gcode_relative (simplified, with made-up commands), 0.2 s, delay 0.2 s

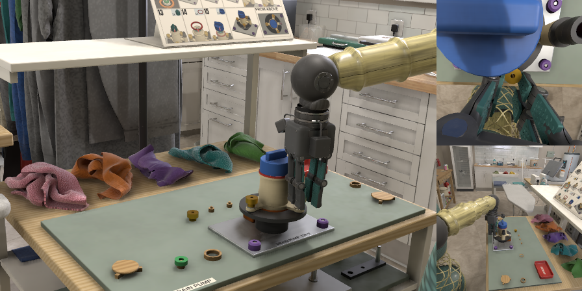R 538 -232 111, 0 0 -100, -44 -90 0, 23. Camera -42 660 533, 64 -71 -30, -73 -68 3

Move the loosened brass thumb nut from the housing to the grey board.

G91 G1 X1.4 Y-7.2 Z1.0 A0.1 B-0.1 C22.1 S15.6
